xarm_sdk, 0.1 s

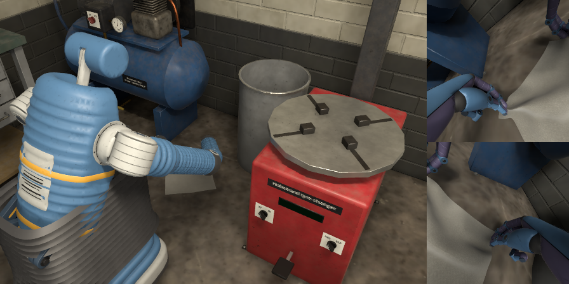R 917 39 47, -6 -5 -100, 79 61 -7, 0, tips 21 58 141, 24 74 144, 6 72 143, -9 31 71. L 789 236 49, -6 -4 -100, -86 -51 7, 0, tips 11 -39 143, 19 -47 142, 4 -49 142, -9 -36 58. Camera -512 -952 1584, 66 43 -62, 54 -84 -1
right.set_servo_cartesian([916.7, 39.1, 46.9, -175.8, 0.1, 128.0])
right.set_gripper_position(0)
right.move_thumb(21.1, 58.4, 140.9)
right.move_index(24.0, 73.8, 143.9)
right.move_middle(6.3, 72.4, 143.0)
right.move_ring(-8.7, 31.0, 70.6)
left.set_servo_cartesian([789.3, 236.1, 49.5, 175.9, 0.0, -59.2])
left.set_gripper_position(0)
left.move_thumb(11.1, -38.7, 143.5)
left.move_index(19.4, -47.5, 141.6)
left.move_middle(4.5, -49.1, 142.4)
left.move_ring(-8.9, -36.2, 57.6)

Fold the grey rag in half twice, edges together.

right.set_servo_cartesian([916.0, 39.4, 45.7, -175.8, 0.1, 127.9])
right.move_thumb(21.2, 58.9, 141.6)
right.move_index(24.6, 73.6, 143.7)
right.move_middle(6.3, 72.6, 143.0)
right.move_ring(-8.7, 31.0, 70.7)
left.set_servo_cartesian([788.4, 236.2, 47.6, 175.9, 0.0, -59.2])
left.move_thumb(18.9, -80.8, 131.9)
left.move_index(18.2, -29.0, 132.2)
left.move_middle(5.1, -29.5, 130.6)
left.move_ring(-8.8, -35.5, 57.9)
